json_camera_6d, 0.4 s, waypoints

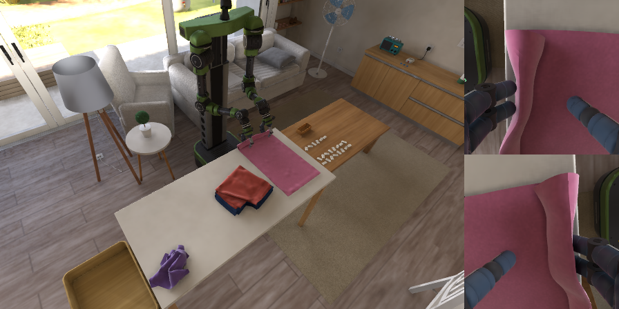R 113 -80 1844, 2 73 68, -57 -55 61, 51, tips 0 -34 145, 12 33 146, -12 34 146. L 266 -165 1928, 2 73 68, 60 54 -60, 50, tips 0 34 145, 12 -33 147, -12 -33 147. Base. Camera 2140, 5 -66 -75
{"right": {"position": [0.113, -0.080, 1.844], "rotation": [-0.823, 0.396, -0.407, -0.568, -0.550, 0.612], "gripper": 0.051, "thumb": [0.000, -0.034, 0.145], "index": [0.012, 0.033, 0.146], "middle": [-0.012, 0.034, 0.146]}, "left": {"position": [0.266, -0.165, 1.928], "rotation": [0.801, -0.417, 0.429, 0.598, 0.535, -0.596], "gripper": 0.050, "thumb": [0.000, 0.034, 0.145], "index": [0.012, -0.033, 0.147], "middle": [-0.012, -0.033, 0.147]}, "base": [0.000, 0.000, 0.000]}

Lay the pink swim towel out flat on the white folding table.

{"right": {"position": [0.141, -0.052, 1.824], "rotation": [-0.822, 0.395, -0.409, -0.558, -0.698, 0.448], "gripper": 0.050, "thumb": [0.000, -0.034, 0.146], "index": [0.012, 0.034, 0.147], "middle": [-0.012, 0.034, 0.147]}, "left": {"position": [0.293, -0.137, 1.909], "rotation": [0.798, -0.419, 0.433, 0.591, 0.685, -0.426], "gripper": 0.051, "thumb": [0.000, 0.035, 0.146], "index": [0.012, -0.033, 0.146], "middle": [-0.012, -0.033, 0.146]}, "base": [0.000, 0.000, 0.000]}
